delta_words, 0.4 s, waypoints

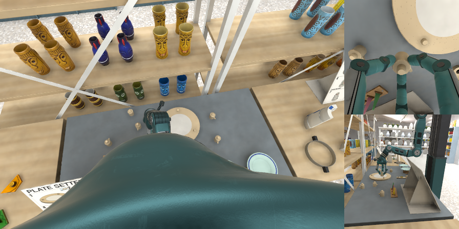R -90 791 317, 0 100 0, 56 1 -83, 25, tips 0 -21 152, 18 10 151, -18 11 151. Base. Camera 884, 0 89 45, 100 0 0

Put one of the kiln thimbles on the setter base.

R right 108 up 4 away 124 cw 13 close 15t500515494i482490490m518490490
